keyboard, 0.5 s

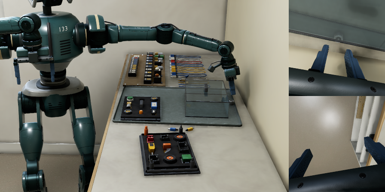R -397 503 1431, 0 100 0, 97 0 23, 110. L 419 695 1825, 22 97 -1, 8 0 100, 35. Base. Camera 772, 0 37 93, 100 0 0

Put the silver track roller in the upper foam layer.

L> f39 w1 x1
